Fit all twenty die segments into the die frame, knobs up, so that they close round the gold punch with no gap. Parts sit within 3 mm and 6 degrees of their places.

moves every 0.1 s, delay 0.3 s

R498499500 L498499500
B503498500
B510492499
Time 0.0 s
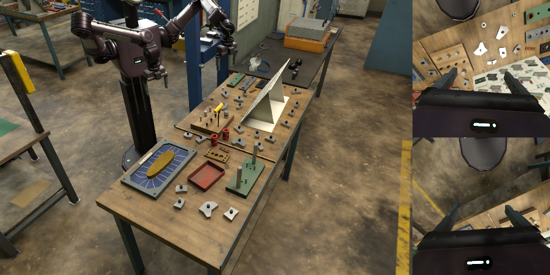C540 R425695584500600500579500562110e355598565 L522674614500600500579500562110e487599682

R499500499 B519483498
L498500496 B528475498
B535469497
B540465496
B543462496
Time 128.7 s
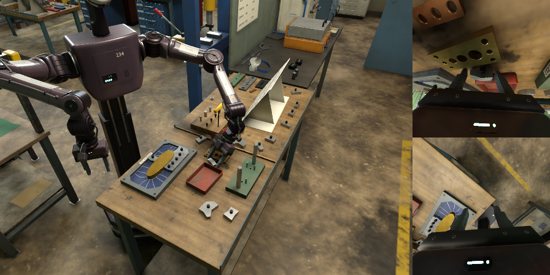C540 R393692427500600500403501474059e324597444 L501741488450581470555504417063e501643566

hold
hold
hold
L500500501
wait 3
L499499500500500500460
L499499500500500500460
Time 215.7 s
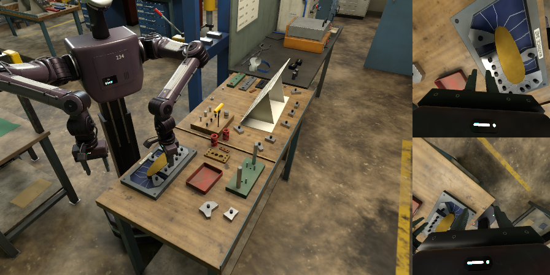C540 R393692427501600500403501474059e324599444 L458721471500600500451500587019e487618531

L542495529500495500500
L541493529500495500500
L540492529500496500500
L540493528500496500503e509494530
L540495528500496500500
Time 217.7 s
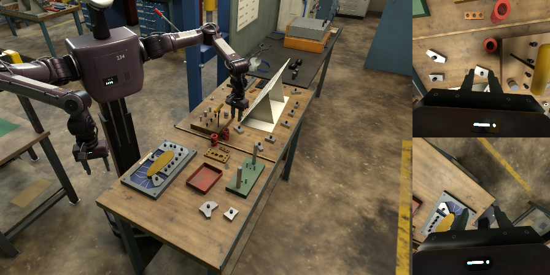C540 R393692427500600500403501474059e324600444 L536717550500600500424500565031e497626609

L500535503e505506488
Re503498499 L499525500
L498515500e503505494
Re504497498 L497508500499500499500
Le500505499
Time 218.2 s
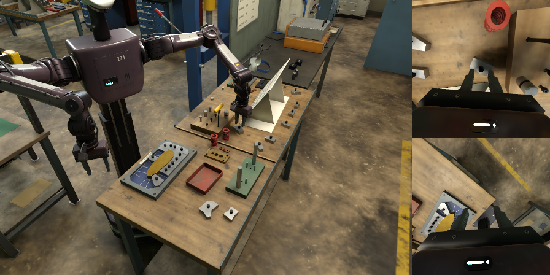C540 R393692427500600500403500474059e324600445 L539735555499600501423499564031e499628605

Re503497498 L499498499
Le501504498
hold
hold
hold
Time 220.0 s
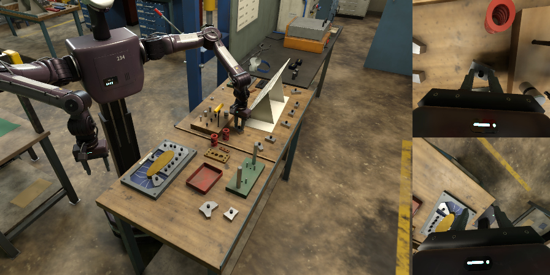C540 R393692427500600500403501474059e324600445 L539738555500600500423500564031e499630605

hold
hold
hold
hold
hold
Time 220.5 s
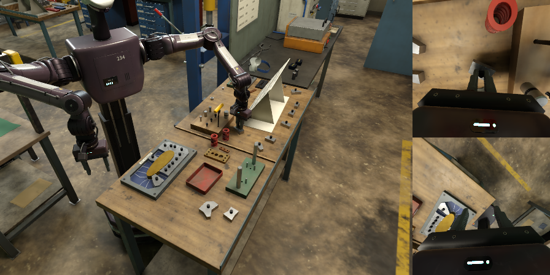C540 R393692427500600500403501474059e324600445 L539738555500600500423500564012e499630605

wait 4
L499490501
L499479501e497502507
L499464500
L497453499
L492454488500498500500
L487464477500497500500
L482478467500496500500
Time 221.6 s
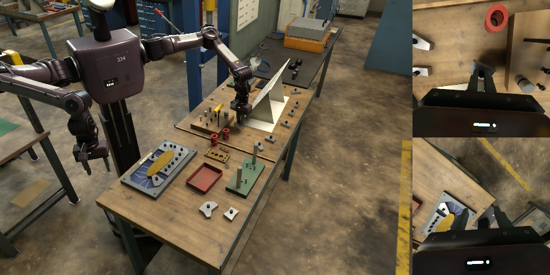C540 R394691427500600500403501474059e323601445 L539725555500600500423500564012e497630611

L477490460501494500500
L474496456500494500500
L474498456499494500500
L474497456499494500500
L475496456500494500500e508490458
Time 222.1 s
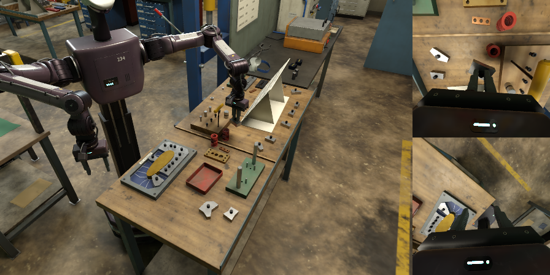C540 R394692427500600500403500474059e323601445 L529715536500600500417500556012e500626601

L474495457500494500500
L471497459500494500500
L467499464500493500500
L464499467499493500500e499496466
L460501474499494500500
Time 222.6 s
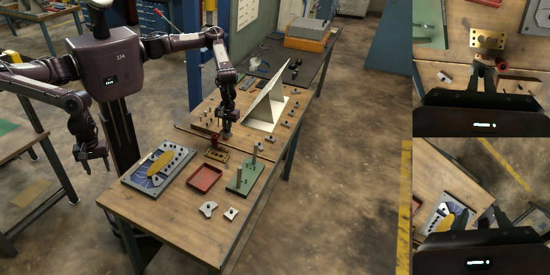C540 R393692427500600500403500474059e324600444 L515714512500600501411500546012e504623581

L456500480499494499500
L452501486500493500500e495496474
L451501488500494500500e494491472
L452502488500494500500
L452502487500494500500
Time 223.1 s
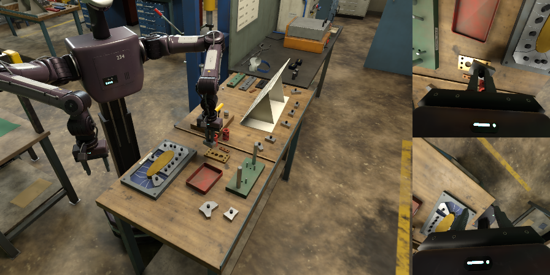C540 R393692427500600500403501474059e323600445 L493716498500600500406500534012e503621567

L453503487500494501500
L454501487499494500500e488500468
L453502488500494500500e483493463
L452502487500494500500
L451502487499493500500e480502464
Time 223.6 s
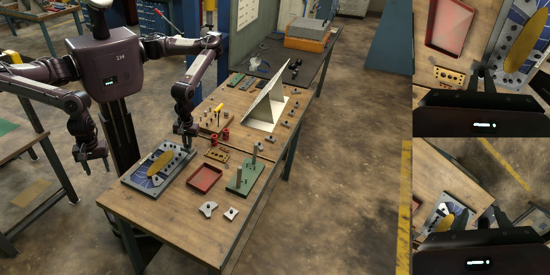C540 R393692427500600500403501474059e323600445 L466717490500600500403500523012e498621550

L450503489500493500500
L452503489500494501500
L454504489500494501500e472502467
L455504489499494500500e468497467
L457504490499494500500
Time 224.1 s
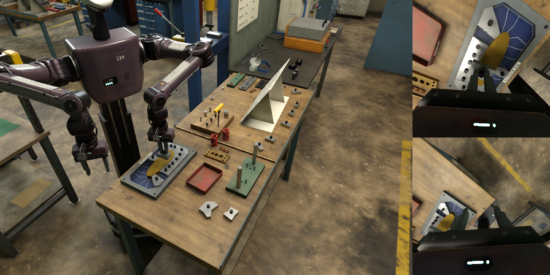C540 R393692427501600500403501474059e323600445 L439720482500600500401500510012e487622530

L467510494500495500500
L480516497500496500500
L492515500499497500500
L499510502
hold
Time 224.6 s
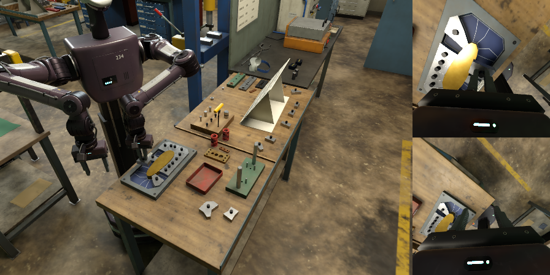C540 R393692427501600500403501474059e324599444 L419726477501600501400501500012e473626517

hold
L499498501
hold
L500499502500499500500
hold
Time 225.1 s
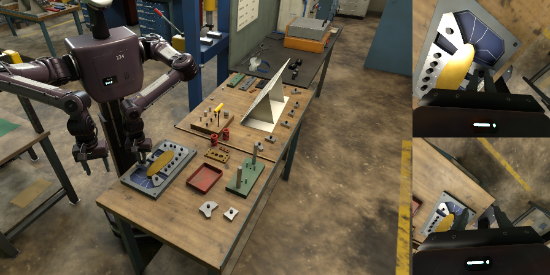C540 R393692427501600500403501474059e324599444 L419729477501600500400501499012e472628516

hold
hold
hold
hold
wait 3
L500500502
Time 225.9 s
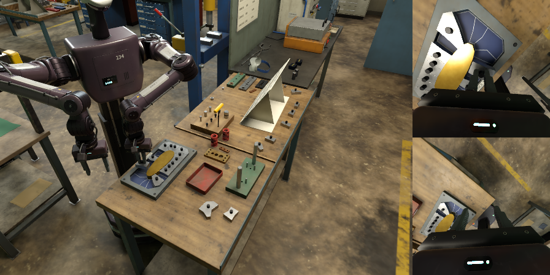C540 R393692427501600500403501474059e324599444 L419729477501600500400501498012e472628516

L500502502
L500503501
L500503501
L501502502
L501501501
L501501501
hold
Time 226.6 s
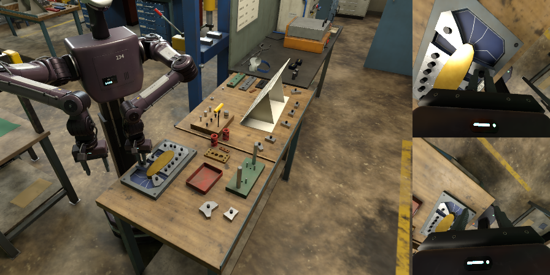C540 R393692427501600500403501474059e324599444 L419731477501600500400501498012e472629516

L500500500
L500502500
L500503501
L500503501
L500503501
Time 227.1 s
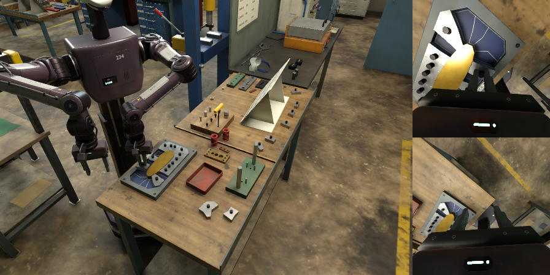C540 R393692427501600500403501474059e324599444 L419732476501600500400501498012e472630516

L500502502500501501500
L500501502
L500500501500500500500
L500499501
hold
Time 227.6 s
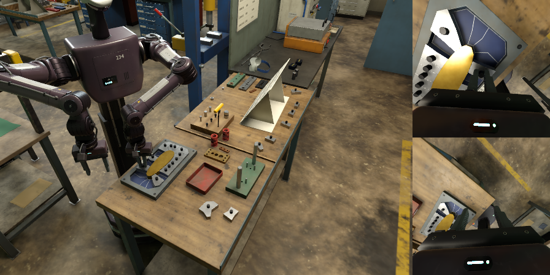C540 R393692427501600500403501474059e324599444 L419735476500600500400500499012e472631516

hold
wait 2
L502498502
hold
L501499502
hold
